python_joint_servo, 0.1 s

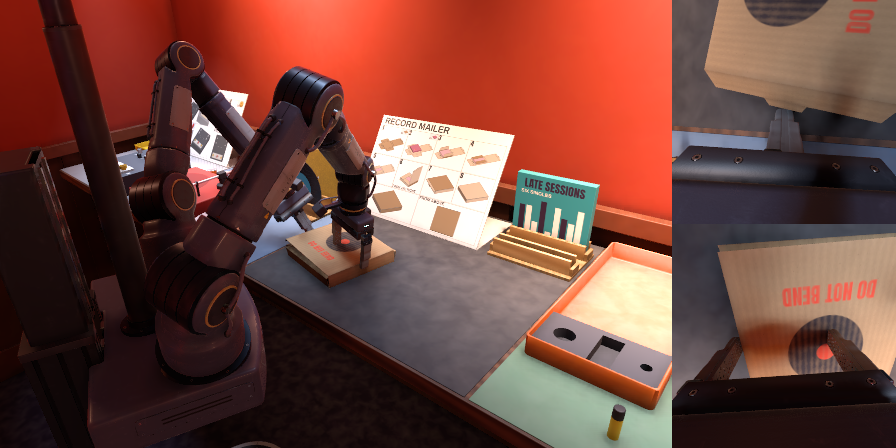R joints -32 56 0 87 -12 45 32, 452 91 43, -2 16 -99, -16 97 16, 104. L joints 43 27 19 124 4 9 67, 420 281 21, 39 -29 -87, -91 -28 -31, 0. Torso joints 530. Base. Camera 27 -864 623, 34 83 -43, 91 -41 -6
right.servo_j([-0.563, 0.969, 0.002, 1.519, -0.208, 0.783, 0.558])
right.gripper.move(0.104)
left.servo_j([0.752, 0.467, 0.328, 2.162, 0.076, 0.161, 1.173])
left.gripper.move(0.000)
torso.move(0.530)
base.move(0.000, 0.000, 0.000)

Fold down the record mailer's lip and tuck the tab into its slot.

right.servo_j([-0.566, 0.971, 0.000, 1.518, -0.210, 0.785, 0.560])
left.servo_j([0.816, 0.478, 0.388, 2.156, 0.091, 0.179, 1.148])
